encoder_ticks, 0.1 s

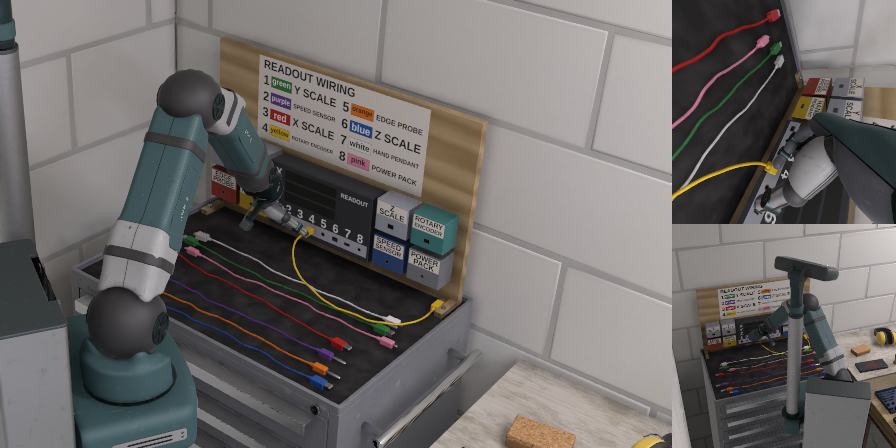R joints -46 33 105 -4 -67, 517 436 102, 68 -9 -72, -7 98 -19, 28, tips 15 -2 124, 20 41 116, 5 40 64. Torso joints 732. Base. Camera -255 -1235 1118, 41 78 -48, 90 -43 6
1526,2421,3240,2005,1291,28,15,-2,124,20,41,116,5,40,64,732,0,0,2048

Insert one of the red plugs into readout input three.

1527,2402,3246,2036,1291,28,15,-2,124,20,41,115,5,40,64,732,0,0,2048
